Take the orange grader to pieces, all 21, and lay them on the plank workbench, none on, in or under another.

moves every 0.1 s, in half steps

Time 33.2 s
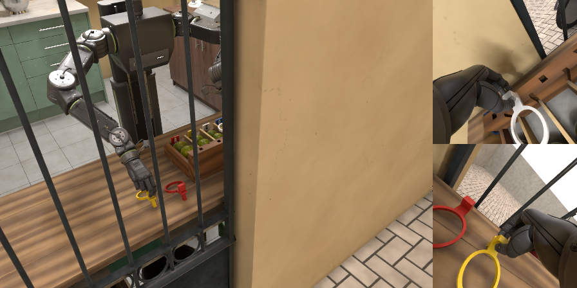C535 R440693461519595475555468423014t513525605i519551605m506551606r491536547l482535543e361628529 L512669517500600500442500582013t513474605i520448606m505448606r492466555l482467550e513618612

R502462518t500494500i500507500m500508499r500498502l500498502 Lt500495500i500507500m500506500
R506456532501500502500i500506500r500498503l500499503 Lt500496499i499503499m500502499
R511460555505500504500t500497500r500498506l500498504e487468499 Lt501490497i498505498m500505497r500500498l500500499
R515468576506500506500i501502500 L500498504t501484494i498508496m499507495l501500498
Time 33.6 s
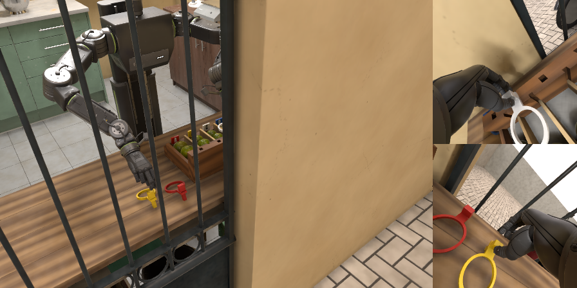C535 R441687465518595475555469423026t513519605i519558605m506558605r492534551l482534546e358625529 L512669517500600500442500582010t513473605i520450606m505450606r492466555l482467550e513618612

R517478589509500506500l500500501 L500484504r500500497
R520482597509500506500r500500502l501500501 L500466504l501500498
R521484599510500508500r500500502l501500501 L500432504m500507497r500500498l501500498
R519484600510500508500 L507408507498500497500r500500498l500500498e502454503
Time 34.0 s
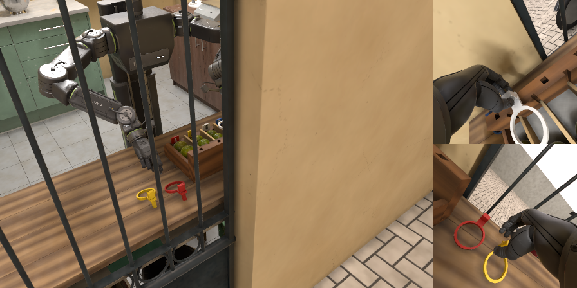C535 R443684479515597479556474421027t513520605i520559605m506559605r492533554l482533548e355622529 L512665517500600500442500582009t512472605i520451605m505451605r492466552l483467547e513616612

R519486600510500508500l500500501 L531408523495500496500r500500498l500500498e520454528
R519486600512500507500l500500501 L563428543491500494500e540466551
R520486601512500507500l500500501 L591472560488500493500t502485495r500500498l500500498e555490571
R522484600510498508500l500500501 L609510570487500491500
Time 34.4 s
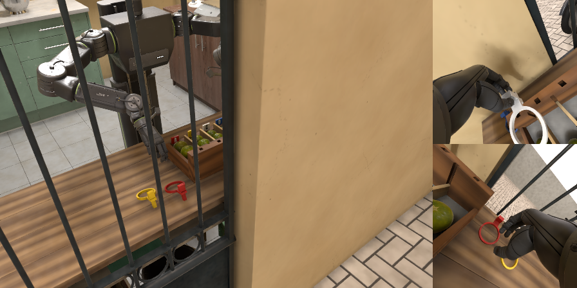C535 R446681495511598484557481420027t513520605i520559605m506559605r492534555l482533549e356621529 L520652522503600496442505581009t512472605i520451605m505450605r492466550l482467545e518610619

R522484600510498508500e523488495 L616536573487500491500
R521486599510500508500e532486494 L619548573487500491500r500499498l500499499
R519486600510500508500 L619550573487500491500
R519486600510500508500 L617552575489500490500
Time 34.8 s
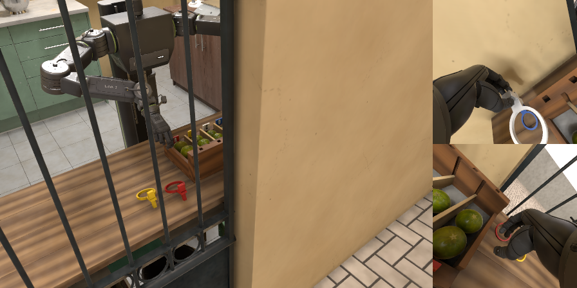C535 R450679511507599490557487419027t513520605i520559605m506559605r492534555l482533550e359619528 L540659533508599488443514581009t512472605i520451605m505450605r492466548l482466544e527614633

R518486598509500506500 L614554574489500490500
R517486593510500505500 L610562572487498491500
R516490585510500505500e547482496 L599576565487498491500e515540560
R513494572510500508500e548470497 L583590556487500491500e508546545
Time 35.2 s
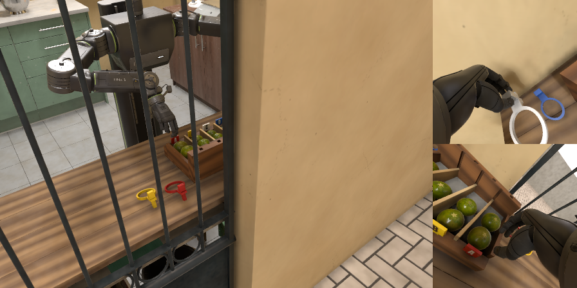C535 R452677525505600494558492419027t513520605i520559605m506559605r492534555l482533550e365618527 L556667543512598483443521580009t512472605i520451605m505450605r492465548l482466543e532621646

R511506555510500508500e547466499 L560598542487500491500r500499499l500499499e502552525
R506518539509500506500e540472500 L537600528487500491500e496560512
R502522522e529484500 L517590515489500490500e492556505
R499520510 L505576508490500492500
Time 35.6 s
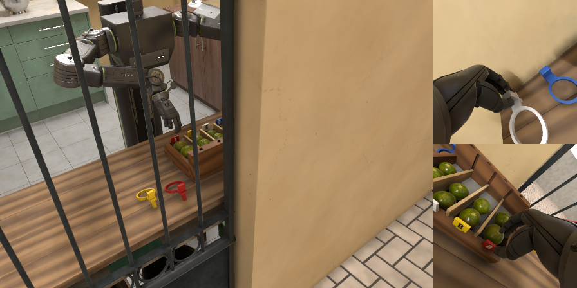C535 R454679534501600499558499418027t513520605i520559605m506559605r492534555l482533550e372613527 L567685549517595475444530578009t512472605i520451605m505450605r492465547l482465542e532629650

R498514504 L498556504
L497538502495500496500
L497520502
L498508501
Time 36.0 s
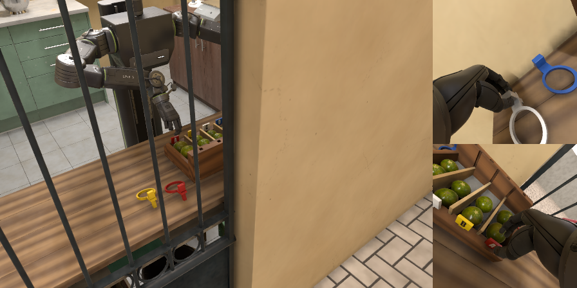C535 R454681535500600500558499418027t513520605i520559605m506559605r492534555l482533550e373613527 L567693550520594472446534577009t512472605i520451605m505450605r492465547l482465542e531635650

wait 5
R497500499 L497498499
hold
hold
hold
hold
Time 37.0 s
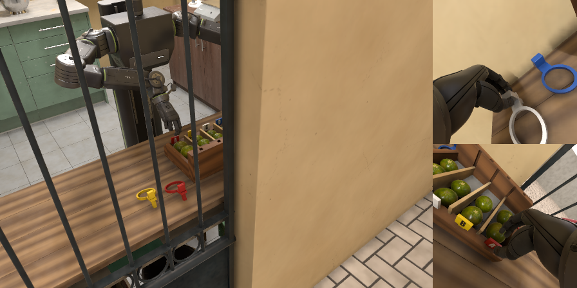C535 R454681534500600500558500418027t513520605i520559605m506559605r492534555l482533550e373613527 L567694549520594472446534577009t512472605i520451605m505450605r492465547l482465542e530635649

R496520500501498502500t500506500i500494500m500495500 Lt501492498i499504499m500503499
R496538500 Lt499500500i500501500m500501500
R497544499i500494500m500495500 L498496501t500501500i500499500m500499500
R499536498t500505500i500494500m500495500 L498492501t500502500i500498500m500498500
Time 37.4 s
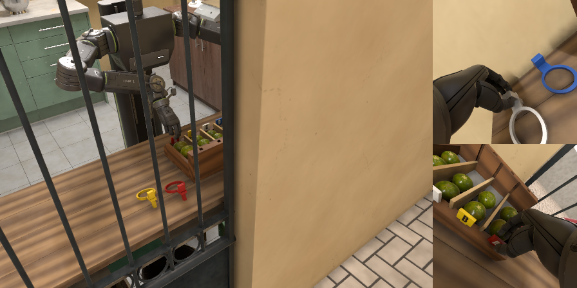C535 R454686534500600500558501419015t513525605i520552606m506554605r492534555l482533550e373616527 L567693549520594472446534577013t512474605i520450606m505449606r492465547l482465542e530635649

R499522498t500504500i500494500m500495500 L497480502t500502500i500498500m500498500
Rt500505500i500494500m500495500 L491466504t500502500i500497500m500497500
Rt500505500i500494500m500495500 L468456509504500502500t500506500i500493500m500493500r500500501l500501503
Rt500505500i500494500m500495500 L442452514506500506500r500501505
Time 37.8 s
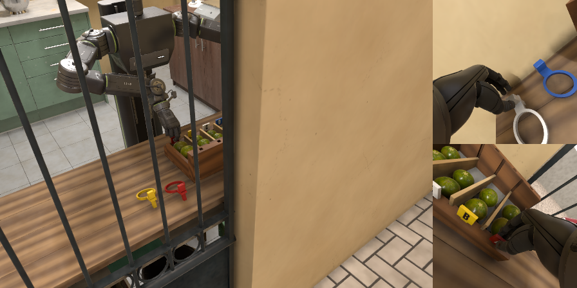C535 R454688534500600500558500419004t513530605i521546606m506547606r492534555l482533550e373618527 L565688550519594473445533577022t512478605i520444606m505444606r492465547l482466544e531633651

Rt500501500i499498499m500494500 L413458520509500506500t501503500r500501504l501502505
R498498501t500504498i499496498m499499499 L395468525512500507500r500502504l500501503
R498486501t501510497i498494498m499497498r500500499l501500499 L383476525513500509500r500501504e505480516
R497468502t501516494i498491497m499495496r500500497l501500498 L379478526514500510500l500500501
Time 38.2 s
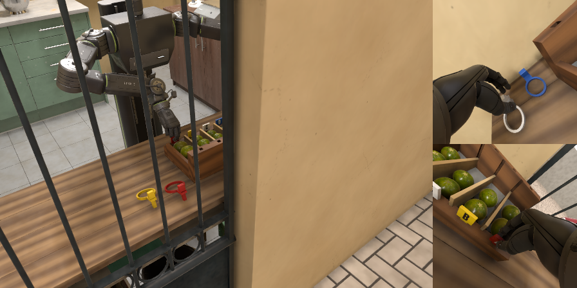C535 R454688534500600500558501419002t513531605i520545606m505546605r492534555l482533549e373617527 L548683554516596478444527578026t513480605i520442606m505441606r492467553l482467547e533630655

R494440502504500502500t502517494i498490497m500493497 L378480529514500510500r500499503l501500501
R485424503509500506500l500500498e479450501 L376480530514500510500l501500502
R455448508518500512500r500500498l500500498e459460503 L376480530514500510500
R423492514524500518500m499493496r500500498e441482505 L375480528514502510500
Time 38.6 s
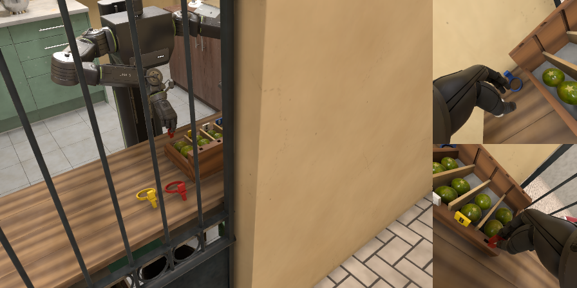C535 R450678535496600506558507419001t512531605i521544606m506546606r492533552l482533546e370611527 L528680559511598485442518580026t513480605i520442606m505441606r492466555l482467549e533628656

R401534516527500520500r500500498l501501498e428506506 L377482527514502510500l500500501
R397556517530500521500e429516508 L377482527515500512500
R405560516530500521500r500500498l500500498 L383480525514500510500e495482458
R419558514530500521500 L392484524515500509500e495468451
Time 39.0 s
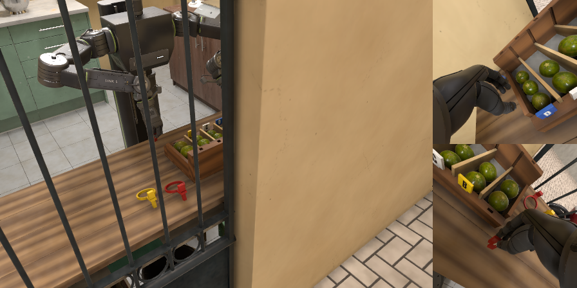C535 R434686538484596522556527422001t512531604i521544606m506546605r492533550l482534544e358613528 L509677563505600492442509581026t513480605i520442606m505441606r492466555l482467550e532627651

R438554511527500520500 L411496521515500509500e492466450
R457552507524500518500t504516494r500501499l500501499 L433510517514500510500e491468456
R476542504516500514500 L457520511510500508500e494476468
R489534502 L478524507e496482479
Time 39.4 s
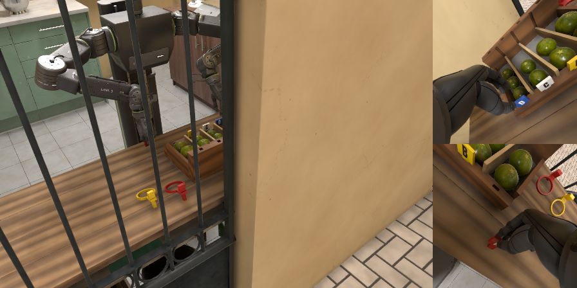C535 R427695539476591534553542426001t512531605i521544606m506546605r492534548l482535543e355615529 L498679565501600499442501581026t513480605i520442606m505441606r492466555l482467550e531622645

R497520502 L491518504e497494488
Ri496491496r500501499
hold
hold
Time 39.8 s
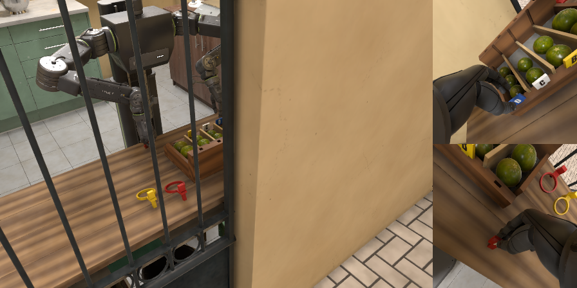C535 R426696539475590535553543426001t512531604i520544606m506546605r492535548l482535543e356616529 L498681566500600500442500581026t513480605i520442606m505441606r492466555l482467550e531621643

hold
hold
Rt505516494r499501499
R499498503
L502500503
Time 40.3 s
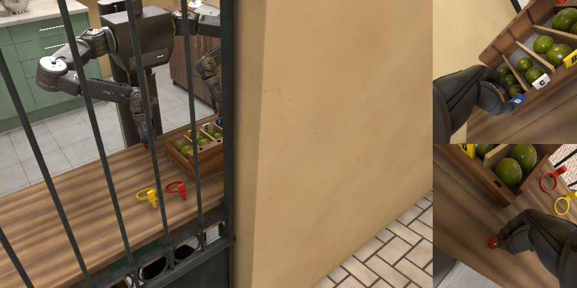C535 R426696539475590534553543426001t512531605i520544606m506546605r491536547l482535543e356616529 L498681566500600500442500581026t513480605i520442606m505441606r492466555l482467550e531621643

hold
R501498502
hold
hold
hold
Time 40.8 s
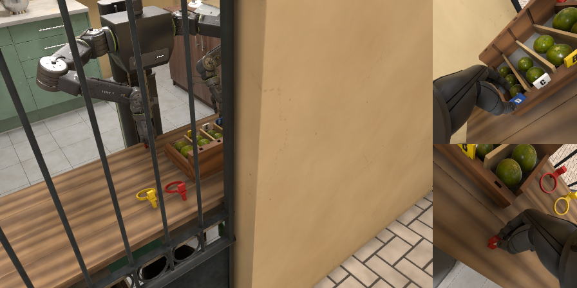C535 R427696539475590534553543426001t512531605i520544606m506546605r491536547l482535543e356616529 L498681566500600500442500581026t513480605i520442606m505441606r492466555l482467550e531621643

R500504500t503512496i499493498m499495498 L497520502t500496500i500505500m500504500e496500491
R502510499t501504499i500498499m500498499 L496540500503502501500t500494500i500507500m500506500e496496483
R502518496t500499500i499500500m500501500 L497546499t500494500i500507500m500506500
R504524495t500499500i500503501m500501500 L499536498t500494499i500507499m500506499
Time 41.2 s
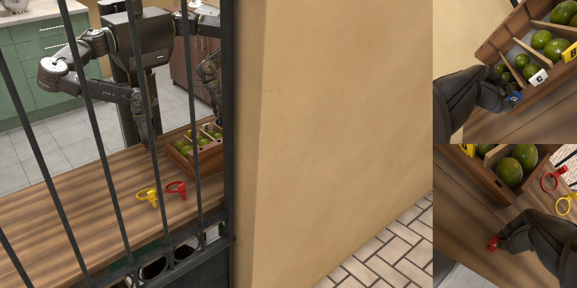C535 R427698539475590534553543426003t512530605i520544606m506547605r491536547l482535543e357617528 L498686566500600501442499582016t513475605i520448606m505446606r492466555l482467550e531621642

R504524495t500499500i500504500m500502500 L502518499500500500500t500494500i500507500m500506500
R506522494t500499500i500503500m500503500 Lt500495500i500506500m500506500
R512514485t501495500i500507499m500506500r500499501l500500501 Lt500496500i499506500m500505500
R519502474t501489499i500516498m500511499r501498503l500499503 L499500503t500496500i499502500m500506500
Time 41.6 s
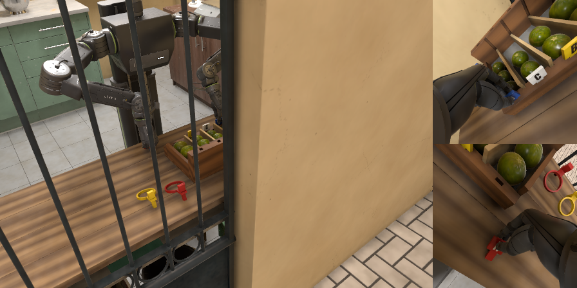C535 R428701537475590535553543427010t512527605i520548607m506551605r491535547l482535543e358619528 L498688565500600501442499582004t513470605i521454606m505453606r492466555l482467550e530622641

R518482476498500497500m500508500r500499505 Lt500496499i499504498m500502499
R513458487495500496500t500495500i500507499l501499504e500480500 L498498501t500491496i499507497m499504497r500500499l500500499
R513434501490500492500t500499500r500500502l501499503e492466503 L499486503t501485494i498509496m499506496r500500497l500500498
R524418511484500489500t500502500i500498500r500500502l501499503 L499470503t501484494l501500498
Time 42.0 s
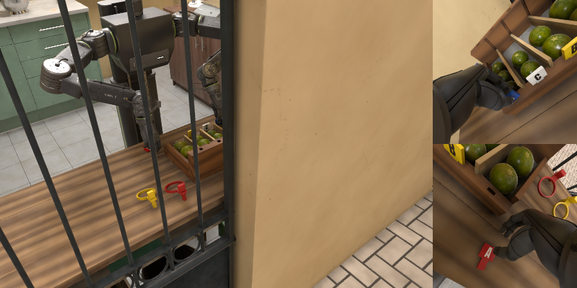C535 R431697534476592533553540426028t513519605i520560605m506558605r491534552l482533548e359617528 L498688565500600501442499582002t513469604i521455606m505454605r492466554l482467549e530621641

R545416518481500486500 L499444506502500503500l501500498
R568422525480500487500t500501500r500500502 L502428511509500506500t502485494r499500498l501500498
R587440532481500486500r500500502l500500501 L512450537516500511500r499500498l500500498e507442526
R599454536480500487500 L523490566522500516500r500500498l500500498
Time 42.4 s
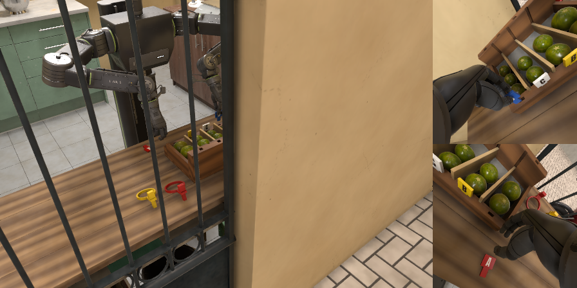C535 R441684537483596522556528422026t513520604i520559605m506558605r492534554l482533550e364612527 L498679567497600505442495581001t512468604i520455606m505454605r492466551l483467547e531615643

R605464537481500486500e603482501 L529530586527500520500
R606468539480500484500e610470508 L530554590531500523500r500500498l500500498e512510563
R600472538480500484500e607466514 L527560583531500523500e507514552
R591476534480500484500e597464518 L523556569530500521500
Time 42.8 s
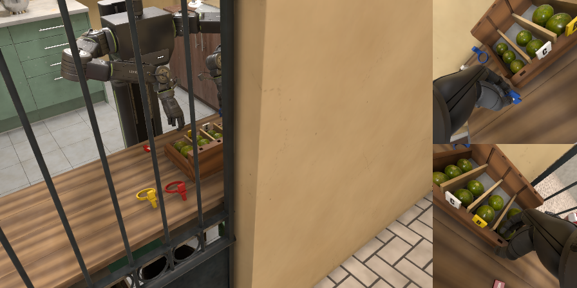C535 R458679542491599512558515420026t513520604i520559605m506559605r492534555l482533550e381607528 L503685581485597520444475579001t512468604i520455606m505454605r492466549l482467545e533614654

R572490527480500484500e588472522 L516554551529500519500t502486495r500499498l500499499
R553506520481500486500e569490518 L510550534524500515500
R532516513486498490500e543502511 L505542518516500511500
R514522507 L499532510
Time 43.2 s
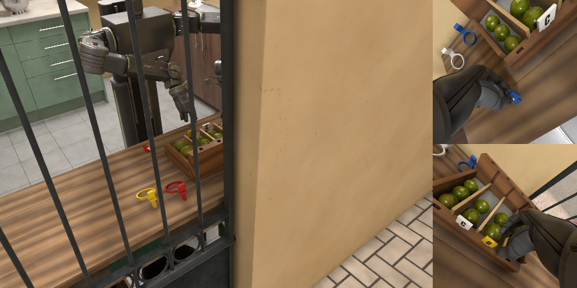C535 R469679546498600501558502419026t513520604i520559605m506559605r492534555l482533550e394604531 L505694589476591534447459574001t512468604i520455606m505454605r492465548l482466544e534617655

R504516502 L498518504
R499508503499500498500
hold
hold
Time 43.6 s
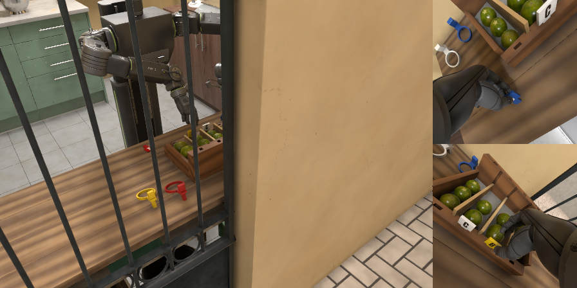C535 R470681546499600500559500419026t513520604i520559605m506559605r492534555l482533550e395606531 L505696589475590535448457574001t512468604i520455606m505454605r492465548l482466544e534618655

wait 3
R497500499
R494500499 L497498499
hold
hold
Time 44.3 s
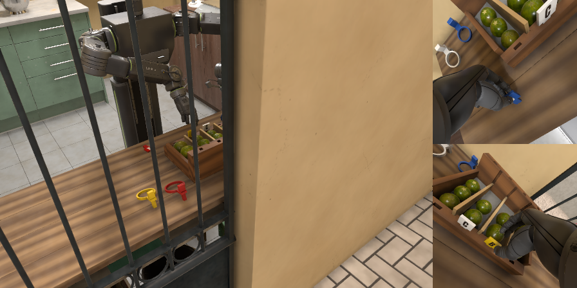C535 R469681546500600500559500419026t513520604i520559605m506559605r492534555l482533550e395606531 L505696589475590535448457574001t512468604i520455606m505454605r492465548l482466544e534618655

hold
R498498501
hold
R498502501t500502500i500498500m500497500 L498500501t502489496i498506497m500505497r500499499l500499499
R500520500t500505500i500496500m500495500 L499504498t501496499i500502499m500502499r500499500l500499500
R500538500m500495500 L501510497t500501500i500499500m500499500r500501500l500500501
R502544499t500504500i500496500m500495500 L502518496t500501500i500499500m500499500r500501500l500501501
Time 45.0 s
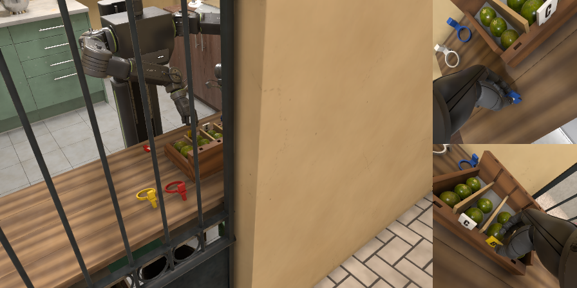C535 R469684546499600500559501419019t513524604i520556605m506554605r492534555l482533550e395608531 L505697589475590535448457574003t512469604i520454606m505453605r492465548l482465543e534618654

R502536499t500504500i500496500m500495500 L503522493t500502500i500498500m500498500
Rt500504500i500496500m500495500 L501524494t500502500i500498500m500497500
R498508501t500504500i500496500m500494500 L503520493t500506500i500493500m500494500r500500501
R497502499t500504500i500496500m500494500 L511512484t500510500i500489500m500490500r500500503l501501503
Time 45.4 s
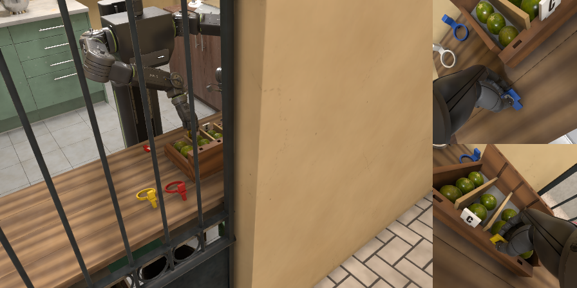C535 R470688545499600500559501419009t513528604i520551605m506548606r492534555l482533550e396611531 L506701587475590535448457574010t512473604i520451606m505450605r492465548l481466544e533620653

Rt500504500i500496500m500494500 L519502474t500508500r500501503
Rt500504500i500496500m500499499 L517486475t500504500r500501505
R498498501t500499500i500495500 L509470485496500498500l500500501
R498486501i500495500e501488502 L500452493492500495500r500500503l500500501
